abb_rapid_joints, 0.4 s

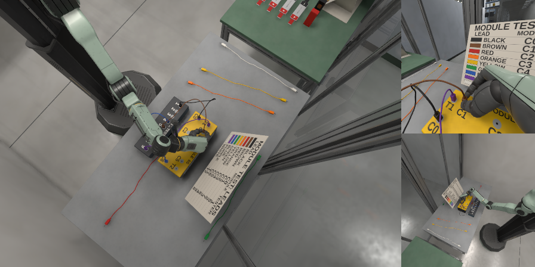R joints 38 41 65 48 -86 -12, 720 -249 135, 7 62 -78, 99 -11 0, 1, tips 20 41 148, 22 68 150, 8 54 76, -14 52 67. Torso joints 656. Base. Camera 781 -509 1289, -6 21 -98, 96 29 0
MoveAbsJ [38.1,41.3,65.3,47.8,-86.3,-12.4], vmax, fine, tool0;
g_MoveTo 1.0;
Set_thumb [20.4,41.4,148.4];
Set_index [22.1,68.5,150.2];
Set_middle [8.1,54.4,75.6];
Set_ring [-13.5,52.3,67.4];
Set_torso [655.9];
Set_base [0.0,0.0,0.0];

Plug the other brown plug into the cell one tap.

MoveAbsJ [38.1,41.0,64.9,47.8,-85.7,-13.0], vmax, fine, tool0;
g_MoveTo 0.0;
Set_thumb [22.0,61.4,141.4];
Set_index [24.6,48.5,142.2];
Set_middle [8.1,54.4,75.8];
Set_ring [-13.5,52.3,67.5];
Set_base [0.1,0.0,0.0];
